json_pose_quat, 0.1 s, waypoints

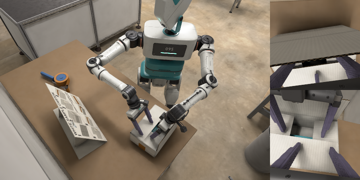R 551 -112 900, 30 42 -86, 82 -57 0, 90. L 546 -34 887, -13 -22 -97, 82 -57 1, 128. Base. Camera 1043 -170 1853, -63 -2 -78, -7 100 3
{"right": {"position": [0.551, -0.112, 0.900], "rotation": [0.123, -0.854, -0.447, -0.238], "gripper": 0.090}, "left": {"position": [0.546, -0.034, 0.887], "rotation": [0.065, 0.879, 0.460, -0.110], "gripper": 0.128}, "base": [0.000, 0.000, 0.000]}

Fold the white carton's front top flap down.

{"right": {"position": [0.549, -0.114, 0.887], "rotation": [0.117, -0.856, -0.449, -0.229]}, "left": {"position": [0.546, -0.035, 0.884], "rotation": [0.066, 0.879, 0.459, -0.114]}}
